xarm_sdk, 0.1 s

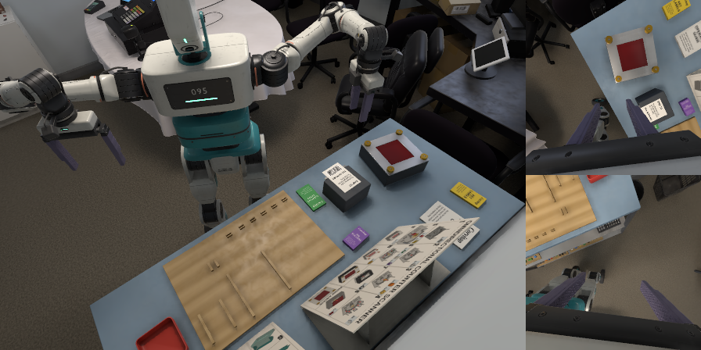R 329 -304 306, 0 0 -100, -1 -100 0, 128. L 153 514 229, 0 1 -100, 98 18 0, 60. Base. Camera 947 166 930, -63 0 -78, 9 99 -7
right.set_servo_cartesian([329.0, -304.3, 306.1, 179.8, -0.1, -0.5])
right.set_gripper_position(850)
left.set_servo_cartesian([152.7, 514.2, 229.0, 179.9, -0.4, 100.6])
left.set_gripper_position(398)
base.move(0.0, 0.0, 0.0)

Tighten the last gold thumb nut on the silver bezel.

right.set_servo_cartesian([329.1, -303.8, 306.4, 179.8, -0.1, -0.5])
left.set_servo_cartesian([153.1, 512.9, 230.0, 180.0, 0.0, 100.6])
